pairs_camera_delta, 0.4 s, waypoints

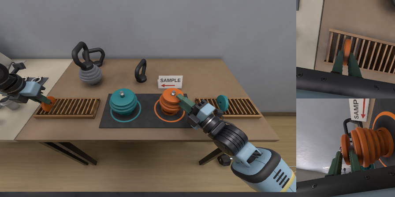R 125 3 471, -62 -60 50, 0 64 77, 19. L -452 12 513, 1 44 90, 100 0 -1, 13. Base. Head 0 50. Camera 1251, 0 -64 -77

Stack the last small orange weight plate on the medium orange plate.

R: position x=+3 y=+3 z=-4 rotation rx=+0.2 ry=-0.1 rz=+0.1 grip=-1 | L: position x=+1 y=-24 z=-29 rotation rx=+0.2 ry=-0.3 rz=-0.5 grip=-13 | base forward=+0 left=+0 turn_left=+0.0
